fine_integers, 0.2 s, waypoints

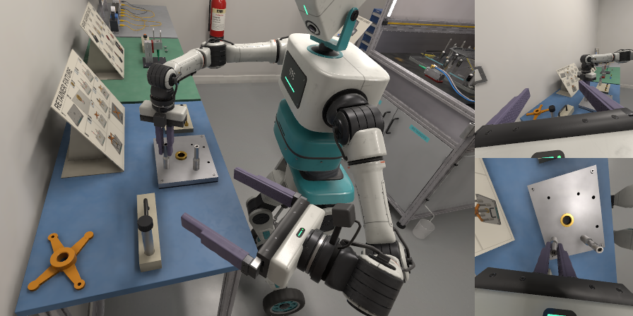R 518 15 102, 0 0 -100, -97 24 0, 17. L 396 435 344, 73 -68 -7, -68 -73 2, 128. Base. Camera 446 761 709, -17 -75 -64, -99 13 11
51780,1494,10236,-19298,24774,-34,1715,39641,43497,34356,18571,-7061,17165,12800,0,0,0

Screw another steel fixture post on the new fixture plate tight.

51677,1551,10236,-23667,20634,-30,3045,39626,43501,34358,18579,-7042,17189,12800,4,-3,-1
